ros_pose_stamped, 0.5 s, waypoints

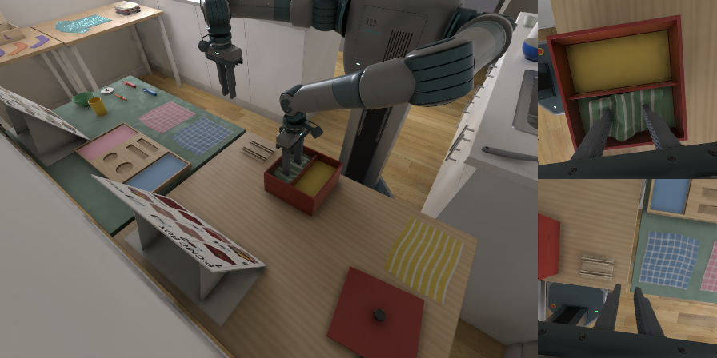R 433 -417 229, 0 0 -100, -1 -100 0, 25. L 482 -99 76, -1 0 -100, 100 0 -1, 59. Base. Camera 1027 232 722, -52 -42 -75, -60 80 -3
right_pose: {position: {x: 0.4329, y: -0.4170, z: 0.2294}, orientation: {x: 1.000, y: -0.004, z: -0.001, w: 0.001}}
right_gripper: {position: 0.0255}
left_pose: {position: {x: 0.4823, y: -0.0991, z: 0.0760}, orientation: {x: -0.706, y: -0.709, z: 0.003, w: 0.002}}
left_gripper: {position: 0.0591}
base: {forward: 0.0000, left: 0.0000, turn_left: 0.000}

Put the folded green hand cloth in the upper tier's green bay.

right_pose: {position: {x: 0.4333, y: -0.4170, z: 0.2292}, orientation: {x: 1.000, y: -0.004, z: -0.001, w: 0.001}}
left_pose: {position: {x: 0.4875, y: -0.0993, z: 0.0742}, orientation: {x: -0.706, y: -0.709, z: 0.000, w: 0.001}}
left_gripper: {position: 0.0719}
base: {forward: 0.0001, left: 0.0000, turn_left: 0.000}
